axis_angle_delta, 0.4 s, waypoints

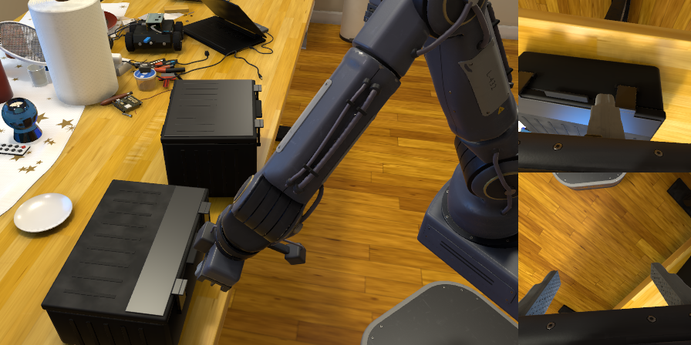R 441 60 291, 0 0 -100, 0 100 0, 110. L 226 652 136, 44 23 -87, -68 72 -15, 0. Camera -200 841 728, 63 -43 -64, -56 -83 1

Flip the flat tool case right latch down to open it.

right position: 0.0 0.0 0.0; rotation: 0.80 -0.57 0.17 0.1
left position: 11.0 -6.2 3.3; rotation: -0.48 0.87 0.10 23.2
